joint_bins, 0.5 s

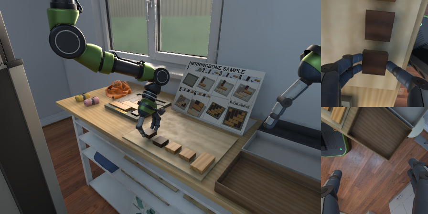R joints -13 60 15 9 -114 14, 659 -69 1074, 0 0 -100, 100 0 0, 126, tips 0 -75 146, 12 74 147, -12 74 147. L joints 26 -12 81 17 -104 26, 286 287 824, 2 2 -100, -61 -79 -3, 43, tips 0 30 145, 12 -30 146, -12 -30 146. Torso joints 837. Base. Camera 384 -430 1269, -6 91 -42, 100 6 -1

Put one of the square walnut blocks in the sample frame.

128 129 126 128 129 128 255 128 128 128 128 128 128 128 128 128 177 125 139 98 113 81 57 128 128 128 128 128 128 128 128 128 128 128 128 128
